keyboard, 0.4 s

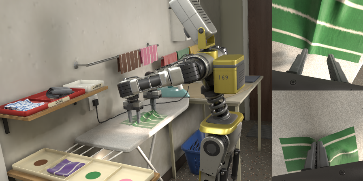R 53 591 1903, 1 100 0, 84 -1 -54, 2. L -69 599 1721, 0 100 0, 84 0 -53, 46. Base. Camera 1513, -2 24 97, 99 10 0

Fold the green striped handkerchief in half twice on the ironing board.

R> x2 L> f14 w4
